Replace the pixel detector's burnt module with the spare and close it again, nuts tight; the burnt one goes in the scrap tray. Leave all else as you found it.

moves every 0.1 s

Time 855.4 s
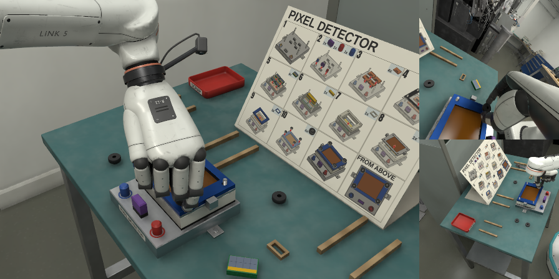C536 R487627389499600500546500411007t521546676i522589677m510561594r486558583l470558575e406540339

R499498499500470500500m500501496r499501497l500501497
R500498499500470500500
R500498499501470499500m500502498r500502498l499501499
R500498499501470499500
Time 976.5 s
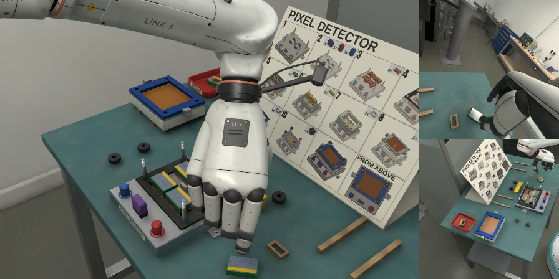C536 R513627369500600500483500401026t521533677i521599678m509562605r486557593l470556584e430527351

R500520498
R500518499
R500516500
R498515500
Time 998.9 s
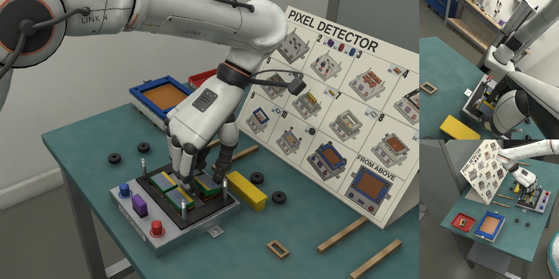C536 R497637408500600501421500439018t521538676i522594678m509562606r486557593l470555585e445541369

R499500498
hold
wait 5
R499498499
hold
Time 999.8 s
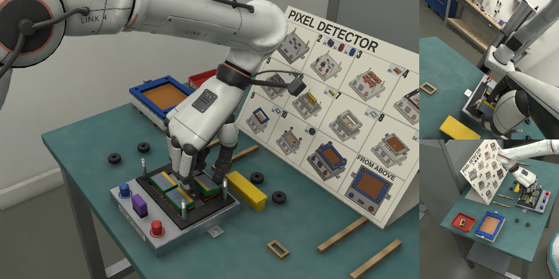C536 R497638407500600501421500439018t521538676i522594678m509562606r486557593l470555585e444541369

hold
hold
R499500499
hold
R498499499
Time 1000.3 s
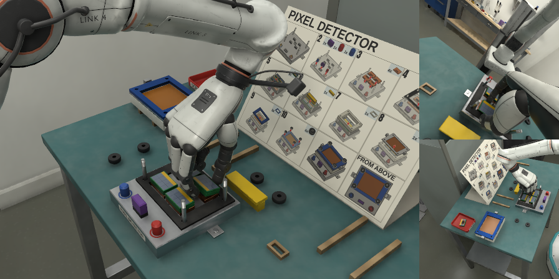C536 R496638407500600501421500439018t521538676i522594678m509562606r486557593l470555585e444541369

R498499498
hold
R499500499
hold
R499499499
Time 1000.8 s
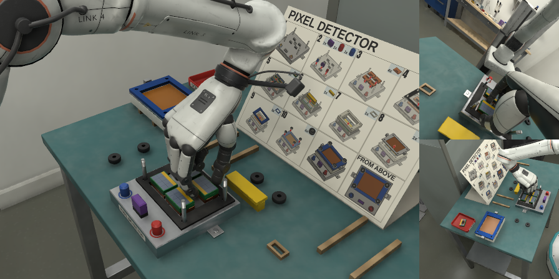C536 R496637407500600501421500439018t521538676i522593678m509562606r486557593l470555585e444541369

hold
Ri499501501
R499500499
hold
Ri500502500
R499499499
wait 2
Ri499503500
R499499499
R499498499
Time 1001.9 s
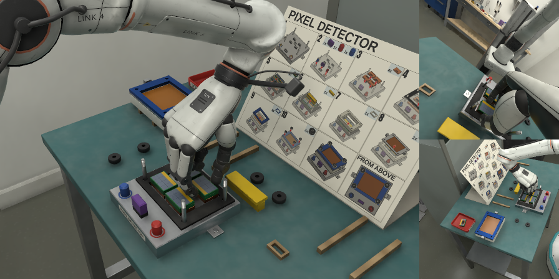C536 R496637407500600501421500439018t521539676i521593678m509562606r486557593l470555585e444540369

Rt500501501i500500501
Rt500504501i500497501
Ri500496500
Rt500506500i501493500
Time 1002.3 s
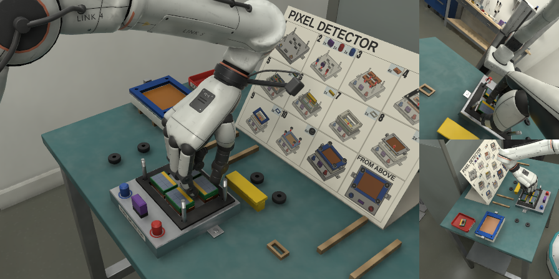C536 R496637407500600501421500439015t521541677i521592679m509562606r486557593l470555585e444540369

Rt500505499i500494499m499500499
Rt501513496i502488496m500500496r500501497l500500497
Rt502520494i503481494m500499495r500500496l501500496
Rt502522493i503480493m500500495r500500496
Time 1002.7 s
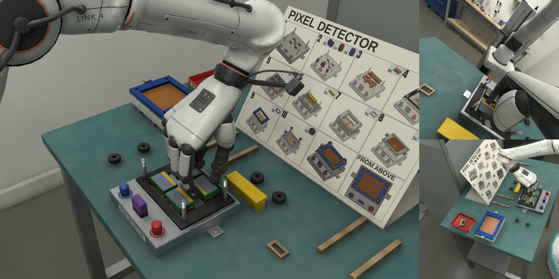C536 R496637407500600501421500439012t521542677i522589678m509562602r486557590l470556581e444540369

Rm500500495r500500496l501501496
Rm500500496r500500496
Rm500500496r500501496l500501497
Rm500500496r500501496l500501497
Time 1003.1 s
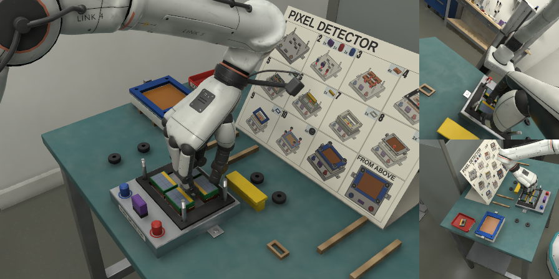C536 R496637407500600501421500439012t521542676i522589678m509562596r486558585l470557577e444540369

Rm500500496r500501496l500501497
Rm500500496r499501496l500501497
Rm500500496l500501497
Rm500501497r499502498l500501498
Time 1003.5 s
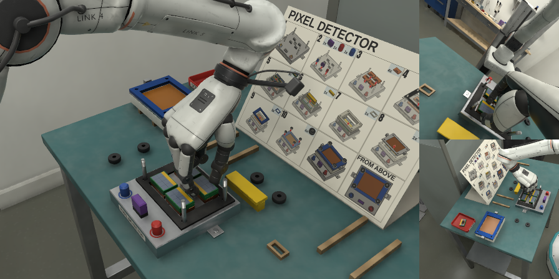C536 R496637407500600501421500439012t522542676i522590678m509563591r486559581l469558573e444540369

hold
R500499499
R500500500m500501499r500502499
hold
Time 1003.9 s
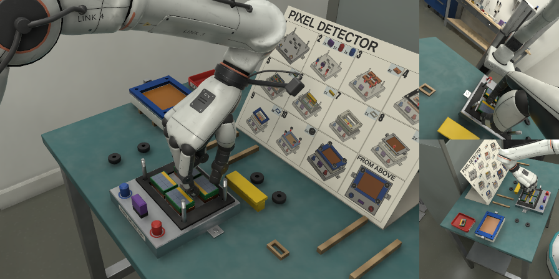C536 R496637407500600501421500439013t521543676i522590678m510564590r486560580l469559573e444541369

R500501499
hold
hold
R499501499
hold
R499502499
hold
hold
R500502499
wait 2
R499501499
R499500499t501515496i502485496
Rt501505499i501495499
Rt500499500i500501500
Rt500499500i500501500
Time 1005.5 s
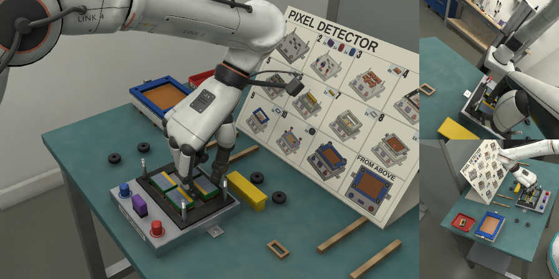C536 R496637407500600501421500439016t521541677i522591678m510564589r486561580l469559572e444541369

Rt500499500i500502500
Rt500499500
hold
R500500499t500498500i500501500
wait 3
Ri499501500
Rt500498500
Ri499502500
hold
Rt501500500
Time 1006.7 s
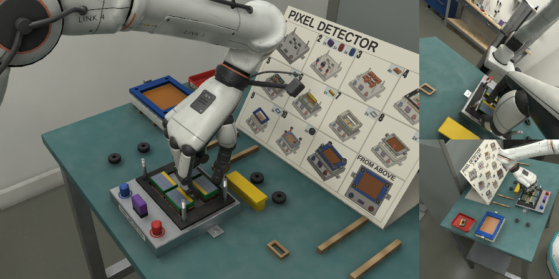C536 R496638407500600501421500439019t521538676i521593678m510564589r486561580l469559572e444541369

R499499499t500501500
R499497499
R499496499i500502500
R499496499
R500495499i501500500
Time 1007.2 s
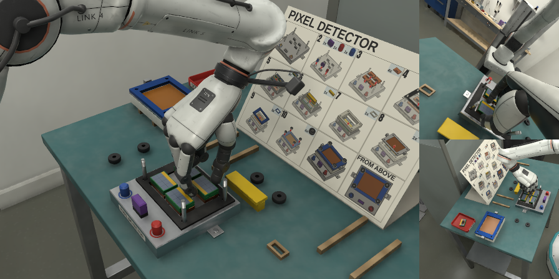C536 R496637407500600501421500439019t521539676i521594678m510564589r486561580l469559572e444540368

R500494499i500499500
R500494499m500499503r500499502l500499502
R499495499m500498509r500496505l500499504
R499494499m499500507r500495506l500499504
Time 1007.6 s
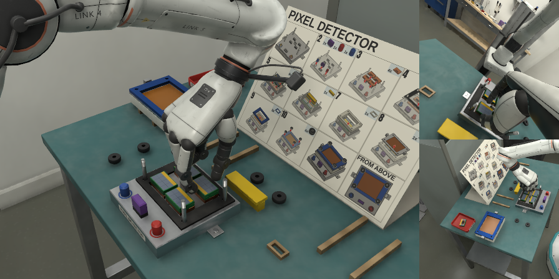C536 R496634407500600501421500439018t521539676i521594678m510563593r486559582l469558575e443540368

R499494500m500497507r500498508l501498507
R499494500m500498506r500500506l501498506
R499495499m500498505r500501505l500501504
R500496499m499500503r500500503l500500503
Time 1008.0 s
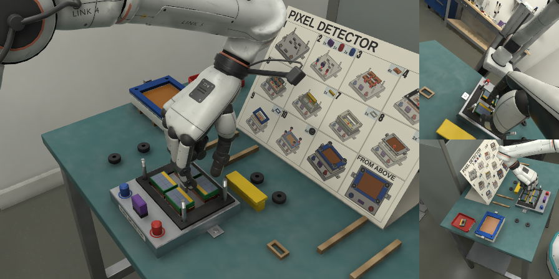C536 R496632407500600501421500439017t521539676i521594678m509560601r486557590l469556581e443539368

R500498499m499501503r500500503
hold
Rl501499501
Rm500501502
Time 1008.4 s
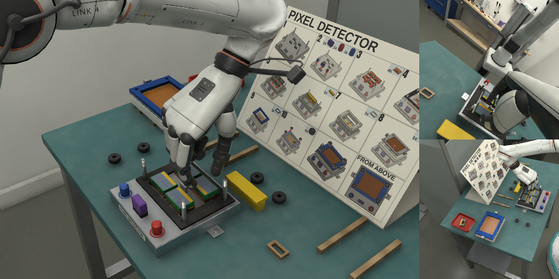C536 R496632407500600501421500439017t521539676i521594678m509561604r486557594l470555584e443539368

R500494499
R500487499
R499481500m500501501
R498479501500499500500
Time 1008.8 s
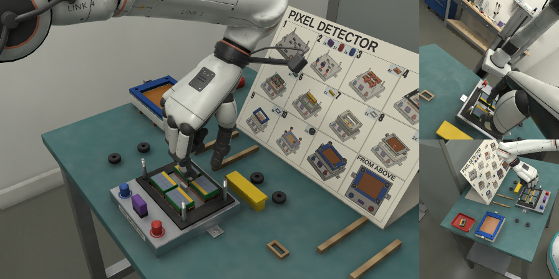C536 R496626407500600501421501439017t521539676i521594678m509561605r486557594l470555585e442538367

R498485500500493500500
R499494499500485500500
R499497500499482500500
R499497500499481500500
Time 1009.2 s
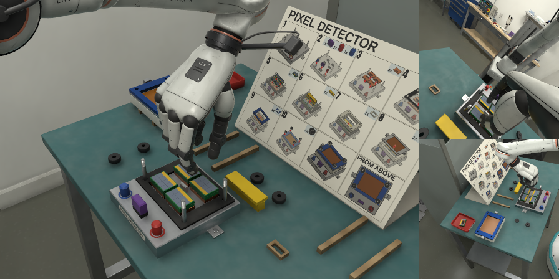C536 R496622407500600501436501423017t521539676i521594678m509562606r486557594l470555585e439537367

R500497499499481500500
R500497498500481500500
R500497498500481499500
R499496499500481499500
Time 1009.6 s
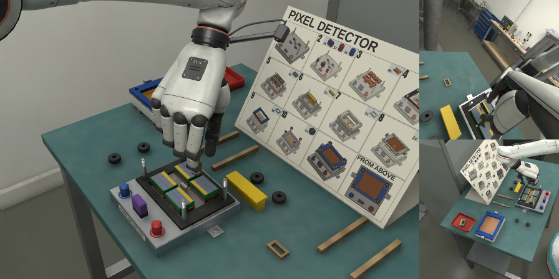C536 R496622407500600501462501407017t521539676i521594678m509562606r486557594l470555585e434535367

R500496500500481500500
R500496499499482500500
R500496499499482499500
R500495499500482499500
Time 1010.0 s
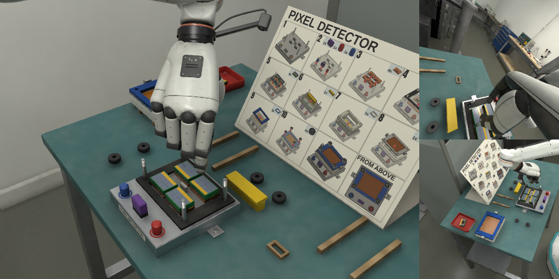C536 R496620407500600501490500401017t521539676i521594678m509562606r486557594l470555585e429532365

R500495499500481500500
R501496499500481500500
R501496500500481499500
R502496500500481499500
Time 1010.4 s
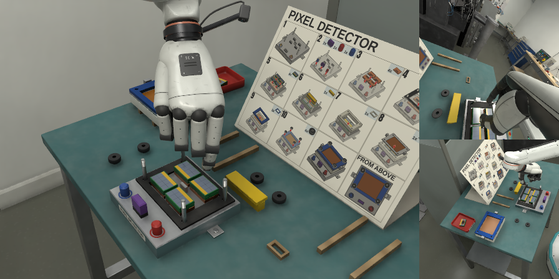C536 R497619407499600500520500402017t521539676i521594678m509562606r486557594l470555585e424528361

R502496500500482500500
R503497501501482500500
R503498501501481499500
R503497500500481499500
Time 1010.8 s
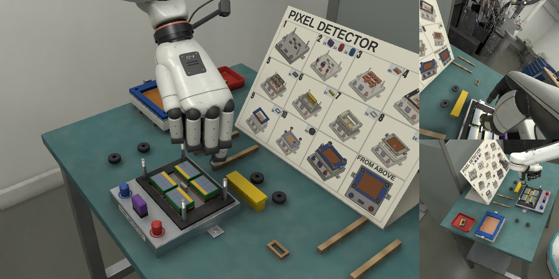C536 R498618408499600500547501412017t521539676i521594678m509562606r486557594l470555585e419525357

R503497499500481499500
R504498499500482499500
R504498499501482500500
R505498500501481500500
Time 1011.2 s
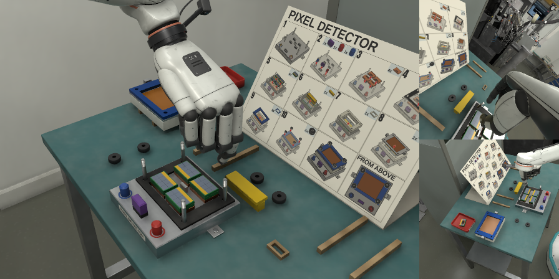C536 R500617408498600500570501429017t521539676i521594678m509562606r486557594l470555585e414523351

R504498500501481499500
R504499500501482499500
R504499500500482499500
R504499500500481499500
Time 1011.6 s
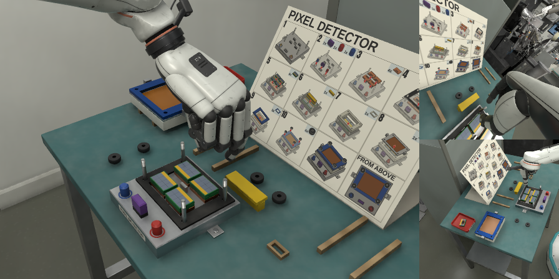C536 R502617409499600500586501449017t521539676i521594678m509562606r486557594l470555585e410521344

R504499500501481500500
R504498499501482500500
R505499499501482499500
R505500500501481499500t500497500i500503500
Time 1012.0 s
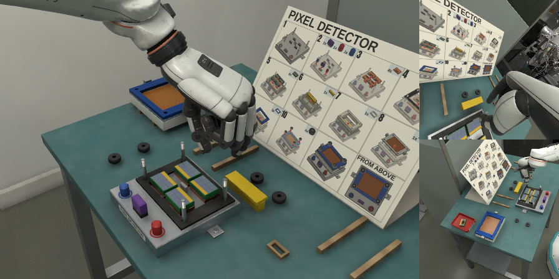C536 R504617409499600499597501476017t521539676i521594678m509562606r486557594l470555585e406520339

R504500500501481500500
R504499500501482500500
R505498500501482499500t500497500i499503500
R505499500501481499500
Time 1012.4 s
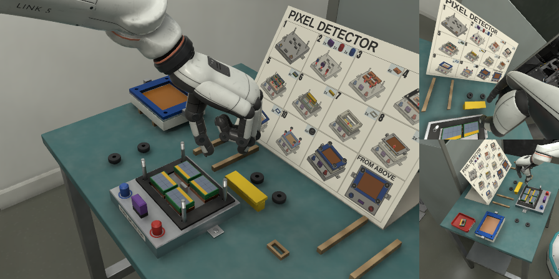C536 R506618410499600499600501509024t521535676i521598678m509562606r486557594l470555585e403520335

R504500500501481500500t500495500i500505500
R504500500501482500500t500498500i500503500
R504500500501482500500t500495500i500506500
R503500500501481500500t501497500i500502500
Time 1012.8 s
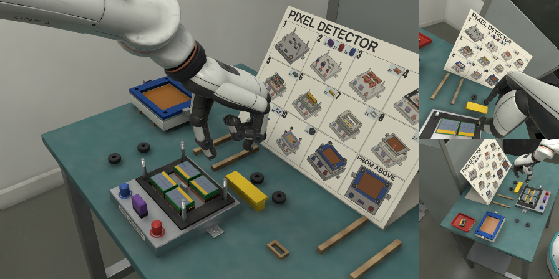C536 R508618411499600498593501537031t521530676i522604678m509562606r486557594l470555585e402520334

R504499500502481500500t501494500i500505500
R505499500502482500500t500497500i500502500
R505500500501482500500t500494500i500506500
R505500501501481501500t500498500i500502500
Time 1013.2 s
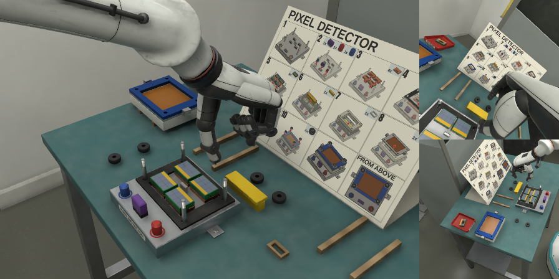C536 R510618411500600499578501562039t521525676i522609678m509562606r486557594l470555585e404520334

R505499501501482501500t500494500i500506500
R505499500501482500500t500498500i500502500
R504499500501481500500t500493500i500506500
R503499500501481501500t500498500i500501500
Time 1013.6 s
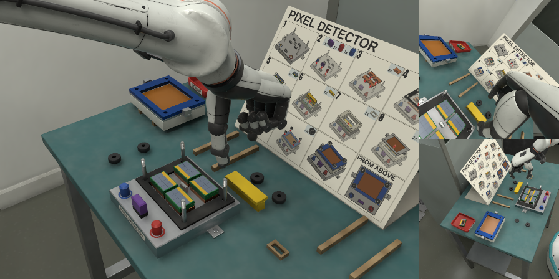C536 R512618411501600499557501582047t522519676i522614678m509562606r486557594l470555585e409520337

R503500501501481501500t500494500i500506500
R503500501501481501500t500499500i500501500
R504500500501482501500t500494500i500506500
R504500500501482501500t500499500i500501500
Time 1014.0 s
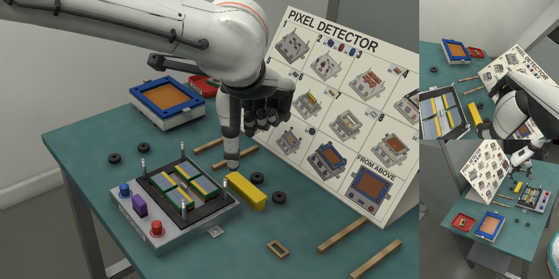C536 R513618412501600499531500595054t522515676i522618678m509562606r486557594l470555585e416522339

R503500500501481501500t500494500i500506500
R502500501500481501500t500499500i500501500
R503500500500481501500t500494500i500506500
R503500500500481501500t500498500i500501500
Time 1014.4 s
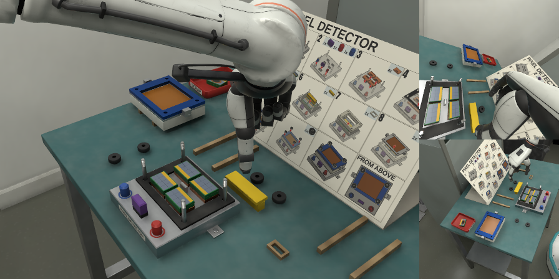C536 R514618412501600500505500600059t521512676i522622678m509562606r486557594l470555585e426524342

R502501500500482501500t500493500i500506500
R501502500500481501500t500499500i500501500
R500502500500481501500t500494500i500506500
R499502499500482501500t500498500i500502500
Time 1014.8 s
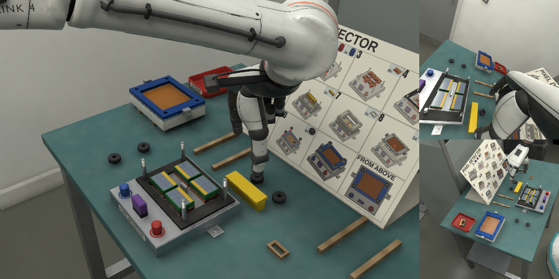C536 R515619412501600500473500596068t521505676i521628678m509562606r486557594l470555585e435528345

R499502499499482501500t500493500i500507500
R499501500499481501500
R499501500500481501500
R499501500500482501500
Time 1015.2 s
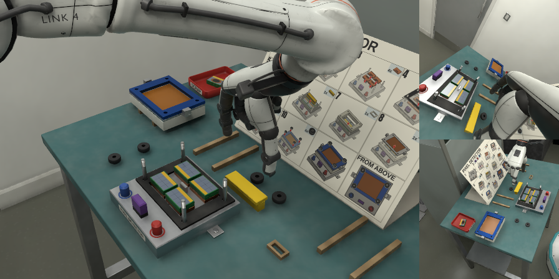C536 R515619412501600501449500586076t521500676i521633678m509562606r486557594l470555585e443532349

R500501500499489501500
hold
hold
hold
hold
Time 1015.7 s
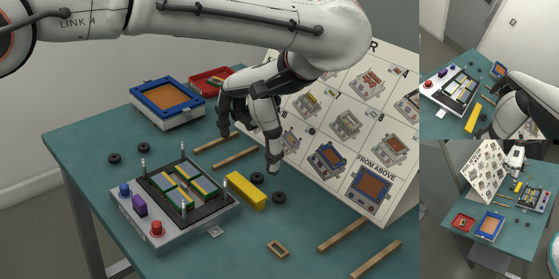C536 R515620412500600500441500581076t521500676i521633678m509562606r486557594l470555585e446535350

hold
R499503499e500504500
R498510499e499511500
R499518499e500518500
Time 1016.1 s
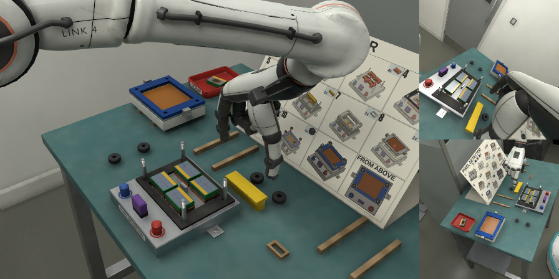C536 R515622412500600500441500581076t521500676i521633678m509562606r486557594l470555585e446537350

R499523500e501521500
R499524500e501521500
R499522499e500521500
R499519499e500520500
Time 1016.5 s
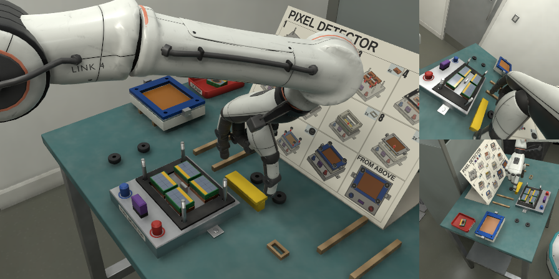C536 R515633412500600500441500581076t521500676i521633678m509562606r486557594l470555585e446546351

R499518499e500520500
R499516500e499520500
R499510500e499516500
R499502499
